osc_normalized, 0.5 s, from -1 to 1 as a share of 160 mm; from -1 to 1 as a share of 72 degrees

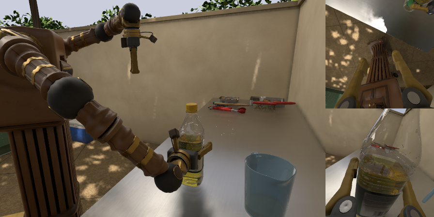R 555 -404 1031, 69 72 0, 72 -69 0, 100. L 420 -149 1277, 0 0 -100, -11 -99 0, 62. Camera 260 -971 1329, 31 92 -26, 94 -33 -3

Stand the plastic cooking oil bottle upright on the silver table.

[-0.092, -0.102, 0.016, 0.000, 0.000, 0.000, -1.00, 0.000, 0.000, 0.000, 0.000, 0.000, 0.000, -0.25]
